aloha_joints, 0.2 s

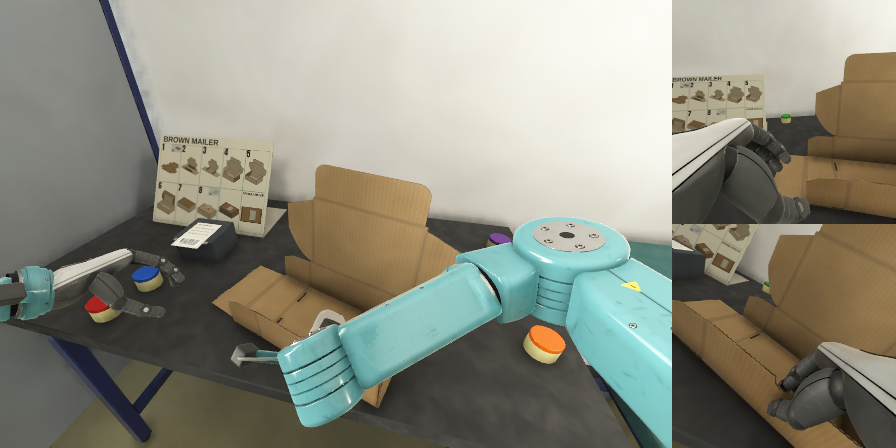R joints 99 13 -104 118 43 -98 140, 471 -5 871, 17 21 -96, 89 -45 5, 0, tips 17 41 124, 20 53 125, 6 52 125. L joints 82 76 -76 111 105 -28 26, 542 237 974, 5 -69 -73, -98 12 -18, 46, tips 14 -16 124, 21 -78 126, 4 -77 125. Torso joints 230. Base. Head -6 31. Camera 190 -10 1306, 85 -9 -52, -11 -99 0
[1.438, 1.325, -1.324, 1.929, 1.826, -0.485, 0.449, 0.48, 0.014, -0.016, 0.124, 0.021, -0.078, 0.126, 0.004, -0.077, 0.125, 1.733, 0.221, -1.812, 2.062, 0.759, -1.711, 2.435, 0.00, 0.017, 0.041, 0.124, 0.020, 0.053, 0.125, 0.006, 0.052, 0.125, 0.230, 0.000, 0.000, 0.000, -0.107, 0.548]

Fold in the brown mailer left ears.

[1.438, 1.324, -1.324, 1.928, 1.825, -0.486, 0.449, 0.48, 0.015, -0.016, 0.124, 0.021, -0.078, 0.126, 0.004, -0.077, 0.126, 1.754, 0.327, -1.837, 2.150, 0.709, -1.587, 2.313, 0.00, 0.019, 0.070, 0.109, 0.020, 0.034, 0.115, 0.005, 0.043, 0.119, 0.230, 0.000, 0.000, 0.000, -0.107, 0.547]
